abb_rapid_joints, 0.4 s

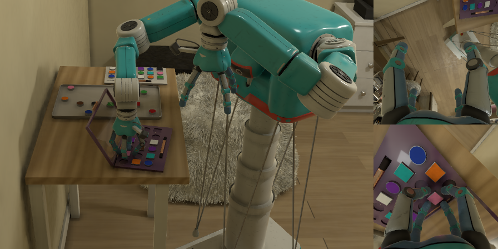R joints 69 24 -72 76 73 -83 103, 485 -74 25, 0 0 -100, 79 -62 -1, 32, tips 0 -22 123, 23 0 123, 0 23 123, -22 0 123. L joints 86 59 -46 101 -76 115 -26, 432 243 359, 0 0 -100, 0 -100 0, 126, tips 0 73 123, 73 0 123, 0 -73 123, -73 0 123. Torso joints 455. Base. Camera 1069 1075 911, -49 -70 -52, -84 54 6
T_ROB_R: MoveAbsJ [69.2,24.3,-72.2,76.3,72.7,-82.7,102.5], vmax, fine, tool0;
T_ROB_R: g_MoveTo 31.8;
T_ROB_R: Set_thumb [0.0,-22.2,123.2];
T_ROB_R: Set_index [22.6,0.0,123.3];
T_ROB_R: Set_middle [0.0,23.1,123.3];
T_ROB_R: Set_ring [-22.4,0.0,123.2];
T_ROB_L: MoveAbsJ [85.8,59.3,-46.2,100.6,-76.3,115.2,-26.0], vmax, fine, tool0;
T_ROB_L: g_MoveTo 126.1;
T_ROB_L: Set_thumb [0.0,72.7,123.1];
T_ROB_L: Set_index [72.8,0.0,123.1];
T_ROB_L: Set_middle [0.0,-72.8,123.1];
T_ROB_L: Set_ring [-72.8,0.0,123.1];
Set_torso [455.3];
Set_base [0.0,0.0,0.0];

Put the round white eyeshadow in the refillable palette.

T_ROB_R: MoveAbsJ [70.7,25.7,-72.6,79.2,74.0,-83.7,104.9], vmax, fine, tool0;
T_ROB_R: g_MoveTo 32.8;
T_ROB_R: Set_thumb [0.0,-22.3,123.2];
T_ROB_R: Set_index [22.9,0.0,123.3];
T_ROB_R: Set_ring [-22.7,0.0,123.1];
T_ROB_L: MoveAbsJ [86.0,59.3,-46.1,100.4,-76.2,115.4,-26.0], vmax, fine, tool0;
Set_torso [453.9];
Set_base [0.0,-0.1,0.0];
